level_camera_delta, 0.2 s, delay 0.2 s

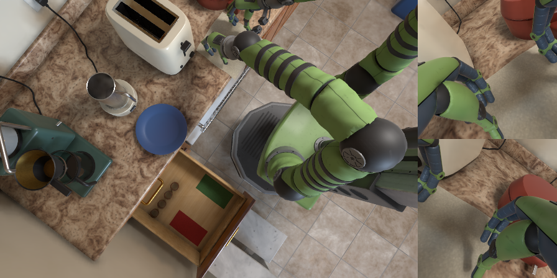R 127 815 496, 2 100 -4, -85 4 52, 44, tips 15 12 146, 23 70 143, 6 70 144. L 40 814 376, 4 100 -1, 76 -4 -65, 45, tips 15 -11 146, 23 -71 143, 6 -70 144. Camera 1313, 0 100 8, 100 0 0

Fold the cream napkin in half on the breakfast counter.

R495526500499501501501t500499500i500500500m500500500 L497526500501499499499t500500500i500499501m500500500
